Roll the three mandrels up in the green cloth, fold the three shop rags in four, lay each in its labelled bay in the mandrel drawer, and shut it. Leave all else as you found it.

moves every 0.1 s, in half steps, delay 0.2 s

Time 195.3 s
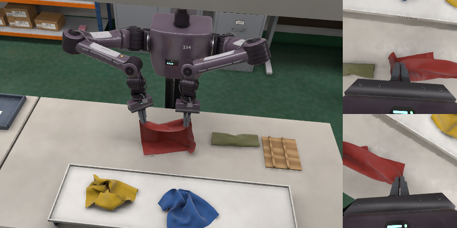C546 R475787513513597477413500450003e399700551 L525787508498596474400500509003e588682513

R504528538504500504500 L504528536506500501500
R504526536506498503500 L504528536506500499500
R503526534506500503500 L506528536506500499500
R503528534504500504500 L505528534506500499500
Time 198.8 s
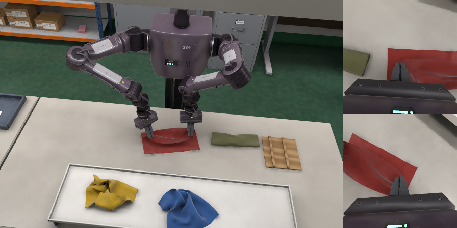C546 R483817512525593472424500435003e400717545 L534817517503593463400500491003e570704504

R504514476489494491500 L506518483486496499500
R506514475489494491500 L506516481486496497500
R508516475491496493500 L506516479488498499500
R507516473493496493500 L506516479490498499500
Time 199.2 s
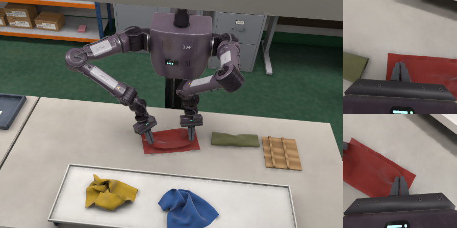C546 R484821506532588466427500431003e398722550 L535821513506588453401500487003e564708504

R507512473493496493500 L506514479490498499500
R506508481493498495500 L502510484492498499500
R503506488496498496500 L503506490494500499500
R502502496498498496500 L504502496
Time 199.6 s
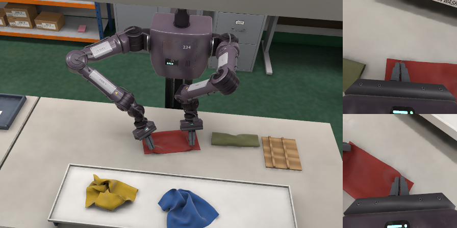C546 R485824501537585462429500430003e398725549 L536825508507585447401500486003e561712504

R502500500498500498500
hold
hold
hold
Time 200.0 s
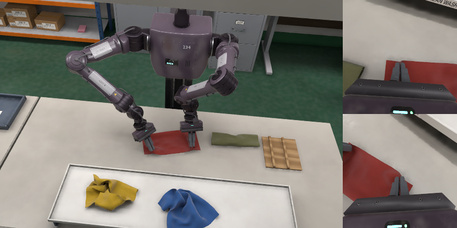C546 R485825500538584461429500429003e398725550 L536825507508584446401500487003e560713504

hold
R502500502 L502502502
R502504504500498500500 L502504502
R502508504 L502508504
R500510504500498500500e500512502 L502510504
R501510506500496500500e499516506 L502510504
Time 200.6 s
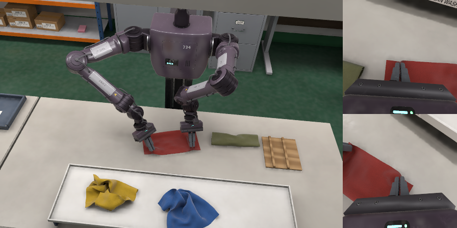C546 R485826500539584462430500429003e398726550 L536826507508584446401500487003e560713504

R501510508e499514506 L502510504500502500500
R503510506500498502500e502510500 L502510502
R503510506500498502500 L502506504
L502502502
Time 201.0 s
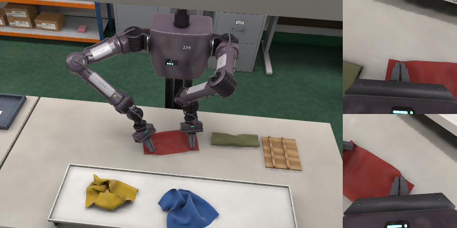C546 R485827501540584462431500427003e397728551 L536828507507584446401500488003e560715504

R500508504
hold
L502500502
R500506502502500500506 L502500502500500502506
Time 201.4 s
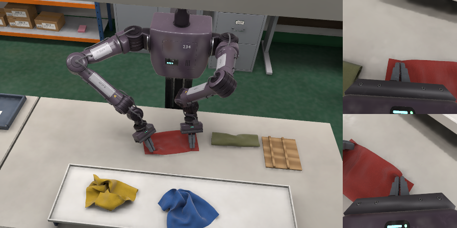C546 R485828501540584462432499427003e397729551 L536829507507584446401500488003e560715504

hold
hold
R500506502500500502500
hold
R502500502
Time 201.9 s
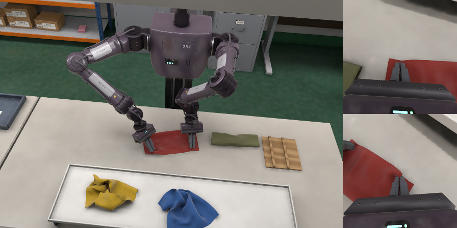C546 R485829501540584463432500427008e398729551 L536829507506584446401500488008e560715504

R502498502500500500507 L502500502500500500506
R500498500 L504500504
R498498498500500500506 L506500503500500500506
R496498496 L506500503
